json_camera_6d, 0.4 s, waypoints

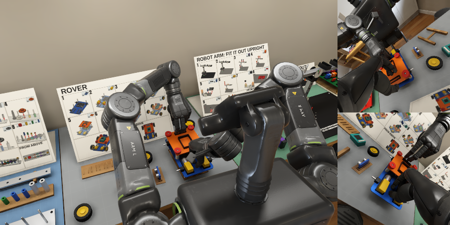R 99 184 860, -2 77 64, -44 -58 68, 0, tips 15 36 124, 16 58 126, 6 44 74, -9 40 67, -21 39 60. L 27 59 929, 1 78 62, -38 -57 72, 32, tips 9 -20 124, 21 -68 125, 4 -67 125, -11 -43 56, -22 -42 51. Base. Camera 758, 0 -77 -64
{"right": {"position": [0.099, 0.184, 0.860], "rotation": [-0.896, 0.273, -0.349, -0.443, -0.583, 0.681], "gripper": 0.000, "thumb": [0.015, 0.036, 0.124], "index": [0.016, 0.058, 0.126], "middle": [0.006, 0.044, 0.074], "ring": [-0.009, 0.040, 0.067], "little": [-0.021, 0.039, 0.060]}, "left": {"position": [0.027, 0.059, 0.929], "rotation": [-0.924, 0.245, -0.294, -0.383, -0.573, 0.725], "gripper": 0.032, "thumb": [0.009, -0.020, 0.124], "index": [0.021, -0.068, 0.125], "middle": [0.004, -0.067, 0.125], "ring": [-0.011, -0.043, 0.056], "little": [-0.022, -0.042, 0.051]}, "base": [0.000, 0.000, 0.000]}

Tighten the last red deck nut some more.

{"right": {"position": [0.101, 0.192, 0.866], "rotation": [-0.897, 0.281, -0.342, -0.442, -0.576, 0.687], "gripper": 0.003, "thumb": [0.015, 0.033, 0.125], "index": [0.014, 0.060, 0.126], "middle": [0.006, 0.044, 0.074], "ring": [-0.009, 0.040, 0.067], "little": [-0.021, 0.039, 0.060]}, "left": {"position": [0.047, 0.055, 0.934], "rotation": [-0.758, 0.416, -0.501, -0.651, -0.462, 0.602], "gripper": 0.032, "thumb": [0.008, -0.020, 0.124], "index": [0.021, -0.068, 0.126], "middle": [0.004, -0.067, 0.125], "ring": [-0.010, -0.042, 0.056], "little": [-0.022, -0.042, 0.051]}, "base": [0.000, 0.000, 0.000]}
